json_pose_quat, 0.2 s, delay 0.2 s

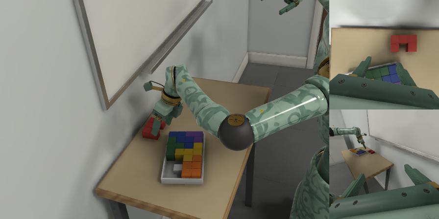R 428 -377 1017, 60 75 -28, 80 -55 26, 110. L 637 327 841, 33 11 -94, -13 -98 -16, 71. Base. Camera 147 1124 1600, 41 -69 -59, -90 -43 -11
{"right": {"position": [0.428, -0.377, 1.017], "rotation": [0.182, -0.667, -0.440, -0.573], "gripper": 0.110}, "left": {"position": [0.637, 0.327, 0.841], "rotation": [0.068, -0.981, 0.077, -0.164], "gripper": 0.071}, "base": [0.000, 0.000, 0.000]}

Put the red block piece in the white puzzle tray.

{"left": {"position": [0.668, 0.308, 0.835], "rotation": [0.019, -0.975, -0.027, -0.220]}}
